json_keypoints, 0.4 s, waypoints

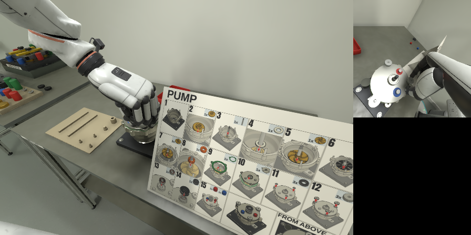R 486 -27 1000, 0 0 -100, 4 -100 0, 17, tips 21 39 176, 21 93 178, 9 61 105, -14 57 94, -30 55 85. Camera 136 -216 1321, 76 17 -63, 18 -98 -5
{"arm": {"points": [485.4, -27.6, 1120.4, 484.9, -9.1, 1000.5, 486.4, -45.8, 1000.4], "thumb": [21.0, 39.3, 176.2], "index": [21.1, 93.5, 178.5], "middle": [9.1, 61.3, 104.9], "ring": [-14.2, 57.2, 93.8], "little": [-30.3, 55.3, 84.7]}}

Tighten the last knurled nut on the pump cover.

{"arm": {"points": [485.2, -28.0, 1120.3, 485.2, -12.8, 1000.4, 486.3, -43.0, 1000.3], "thumb": [21.0, 43.3, 176.2], "index": [21.2, 89.5, 178.4], "middle": [8.7, 61.1, 104.6], "ring": [-14.2, 57.3, 93.2], "little": [-30.0, 55.3, 84.1]}}
